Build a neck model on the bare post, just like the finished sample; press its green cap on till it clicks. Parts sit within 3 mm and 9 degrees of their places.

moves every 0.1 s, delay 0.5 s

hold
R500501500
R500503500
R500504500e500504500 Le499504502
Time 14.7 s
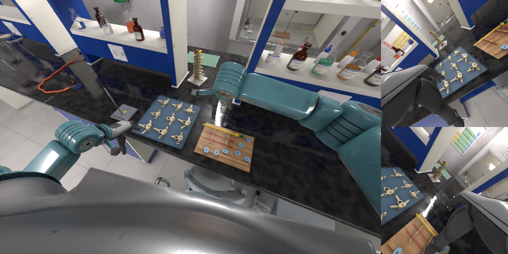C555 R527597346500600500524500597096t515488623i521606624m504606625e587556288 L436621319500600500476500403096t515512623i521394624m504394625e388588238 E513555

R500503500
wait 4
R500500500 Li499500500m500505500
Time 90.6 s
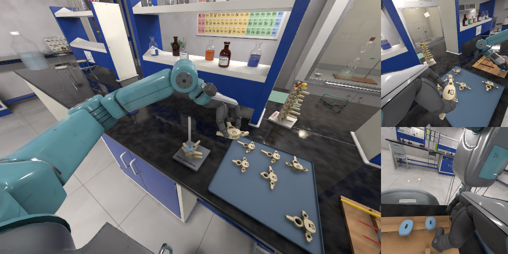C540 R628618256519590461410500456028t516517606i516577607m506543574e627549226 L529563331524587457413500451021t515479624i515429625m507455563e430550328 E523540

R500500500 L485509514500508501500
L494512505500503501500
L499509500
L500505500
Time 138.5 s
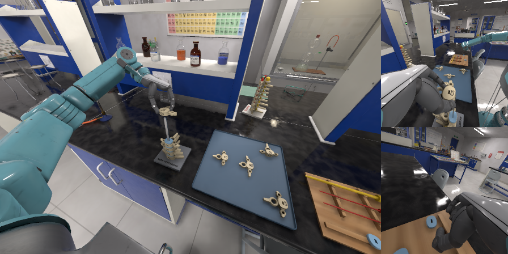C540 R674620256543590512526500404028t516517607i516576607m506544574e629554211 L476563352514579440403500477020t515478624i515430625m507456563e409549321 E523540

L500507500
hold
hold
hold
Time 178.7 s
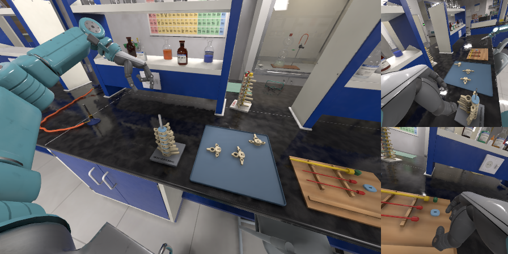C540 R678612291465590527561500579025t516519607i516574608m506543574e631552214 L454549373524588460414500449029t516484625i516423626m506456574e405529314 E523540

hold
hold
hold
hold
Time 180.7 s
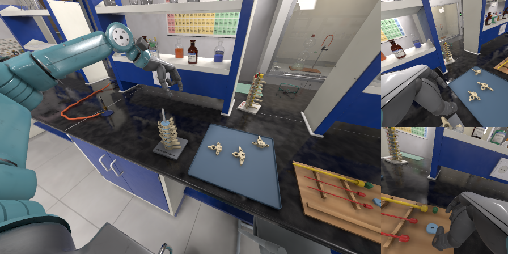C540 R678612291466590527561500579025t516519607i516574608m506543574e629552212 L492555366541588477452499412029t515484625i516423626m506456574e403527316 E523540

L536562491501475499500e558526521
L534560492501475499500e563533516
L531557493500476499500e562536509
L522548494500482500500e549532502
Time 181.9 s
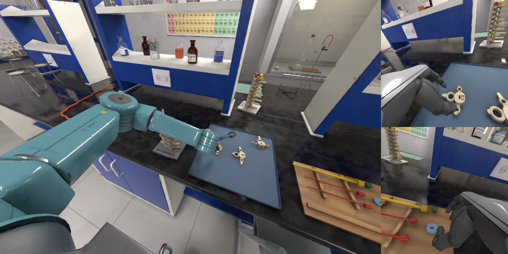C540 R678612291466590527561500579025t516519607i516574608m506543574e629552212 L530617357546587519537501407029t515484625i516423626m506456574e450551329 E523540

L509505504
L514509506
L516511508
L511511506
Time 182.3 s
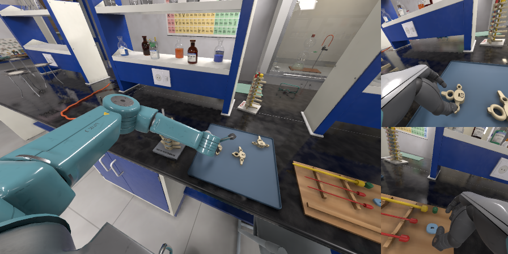C540 R678612291466590527561500579025t516519607i516574608m506543574e629552212 L530618357546587519538500407029t515484625i516423626m506456574e450552329 E523540

L505511502
L501509500
L500508500
hold
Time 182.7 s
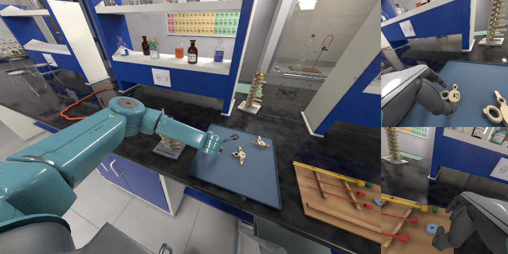C540 R678612291466590527561500579025t516519607i516574608m506543574e629552212 L535621360546587519538500407029t515484625i516423626m506456574e455554328 E523540

hold
hold
R501497499 L500501500t500497500i499503500
R502497499 Lt500494500i499505500
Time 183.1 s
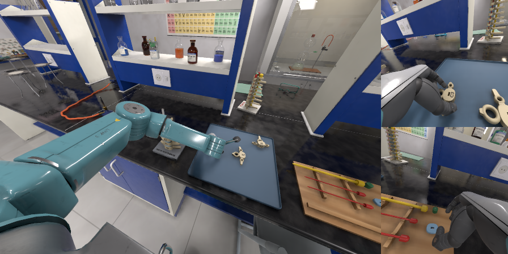C540 R678612291466590527561500579025t516519607i516574608m506543574e629552212 L537625360546587519538500407029t515484625i516423626m506456574e457557327 E523540

R503509499 Li499506500
R502523500 Lt500495500i500506500
R500523500 Lt500495500i500507500
R500515500 Lt500495500i500507500
R500506500 Lt500497499i500504499
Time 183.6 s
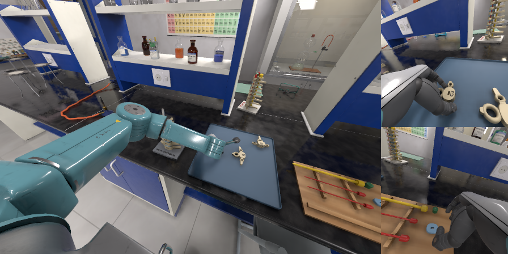C540 R679611291466590527561500579025t516519607i516574608m506543574e629552212 L537626360546587519538500407027t515483625i515424626m506456574e457558327 E523540

L499499500t500493498i501508498m500500498
L499491500t501489497i502511497m500500497e499492502
L499481501t501488497m500500497e496486503
L496473501500504500500t501487497i501512497m500500497e488482504
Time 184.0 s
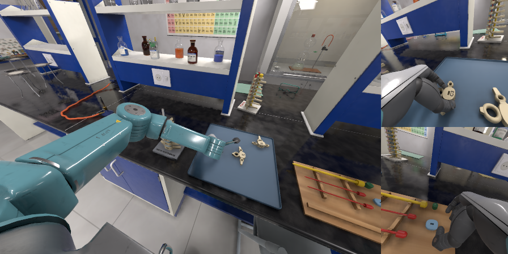C540 R679619290465590527561500579025t516519607i516574608m506543574e628557215 L537626360546587519538500407019t515477625i515430626m506457574e457558327 E523540

L491467501500509500500i501512497m500500497e477476506
L480460503500517500500t501488498m500500497
L471455505499526500500
L467449507499532500500m500500497e432463493
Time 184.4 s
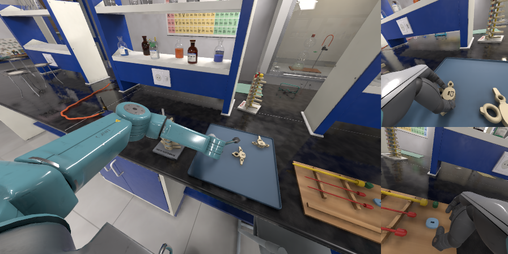C540 R679620290465590527561500579025t516519607i516574608m506543574e628557216 L536623360546587519538501407018t515477624i515431626m506456572e456555328 E523540

L466446507500534500500e440461487
L471450505500530500500m500500497e453464485
L475459504499526500500e467470484
L478462506499524500500m500499498e475478486
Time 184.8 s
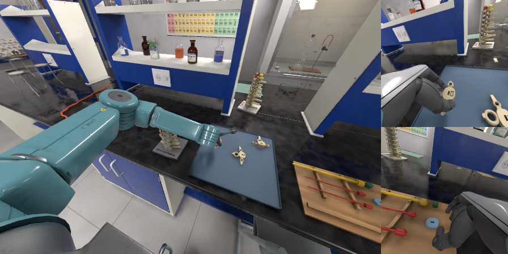C540 R679620290465590527561500579025t516519607i516574608m506543574e628557216 L530608361549587510520501402018t515477624i515431626m506456568e439543330 E523540

L477462506500522500500
L477463505500522500500
L477463504500524500500e487515497
Re500500500 L469463505499529500500e493522501
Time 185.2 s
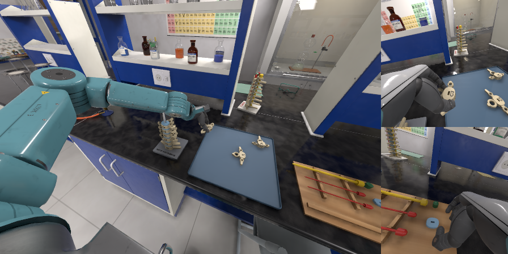C540 R679619290465590527561500579025t516519607i516574608m506543574e628557216 L517587362548587488475500403018t515477625i515432626m506456565e418528324 E523540

L457464507499535500500e503515504
L449473507499537500500
L447487506499535500500
L454499505499529500500
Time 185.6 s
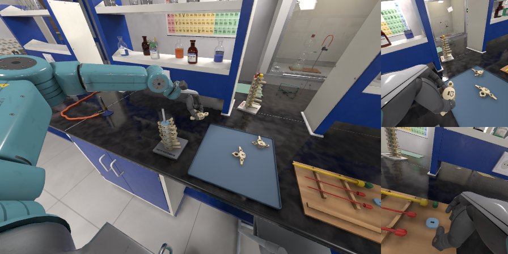C540 R679620290465590527561500579025t516519607i516574608m506543574e628557216 L507571364541587473445500416018t515477625i515432626m506455564e411528321 E523540

L465505504500521500500
L481509502500512501500
L493511500
L499509499
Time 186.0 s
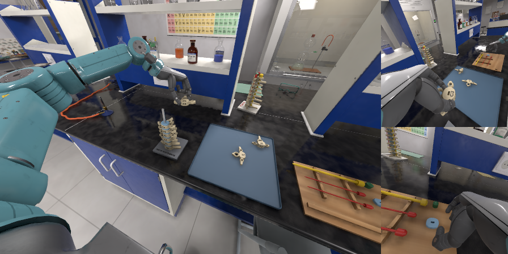C540 R679620290466590527561500579025t516519607i516574608m506543574e628557216 L488558367524587457412500452018t515477625i515432626m506455564e414532323 E523540

L500505500
hold
hold
hold
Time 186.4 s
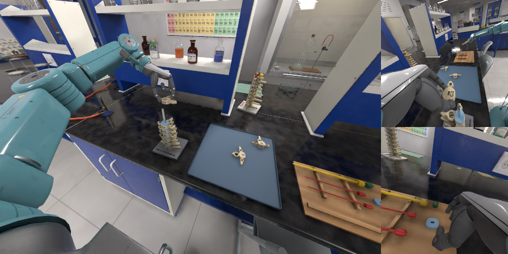C540 R679620290466590527561500579025t516519607i516574608m506543574e628557216 L475560368513587452403501476018t515477625i514432626m506455564e418534324 E523540

L496500495501500500500
L492500490502500500500
L492500489
L495500492501500500500
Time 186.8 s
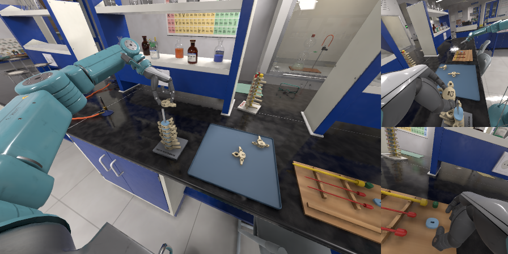C540 R679620290466590527561500579025t516519607i516574608m506543574e628557216 L475562368512587452403500476018t515477625i514432626m506455564e417534324 E523540

L498503496
L499505499
L500506500
L500506500
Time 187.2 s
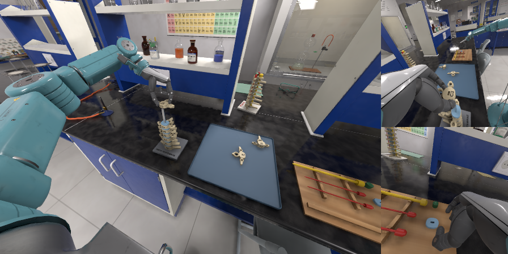C540 R679619290466590527561500579025t516519607i516574608m506543574e628557216 L473562365512588453403501476018t515477625i514432626m506455564e412535322 E523540

L501504500
hold
L500500500
Le500496500
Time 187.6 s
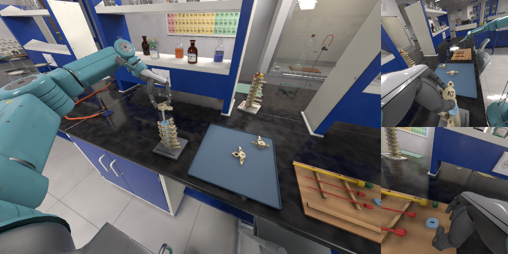C540 R679620290465590527561500579025t516519607i516574608m506543574e628557216 L472564364512588454403501476018t515477625i514432626m506455564e410536321 E523540

hold
L500500500
R499502501 L500502500
R497504503 L500508500
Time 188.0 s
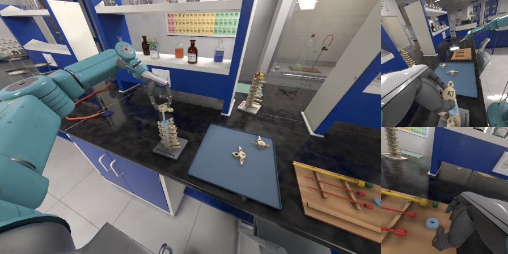C540 R679620290466590527561500579025t516519607i516574608m506543574e628557216 L472565364512588454403501476018t515477625i514432626m506455564e410536321 E523540

R494508505 L499517500
R490513507 L499528500
R487517509 L500534500
R490517508 L500528501
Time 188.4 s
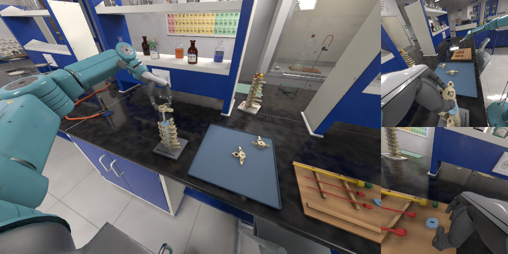C540 R679620291466590527561500579025t516519607i516574608m506543574e628557216 L472566364512588454403501476018t515477625i514432626m506455564e410536321 E523540

R494514505 L500518501
R497511502 L500510500
R499507501 L500506500
R500504500 L500503500
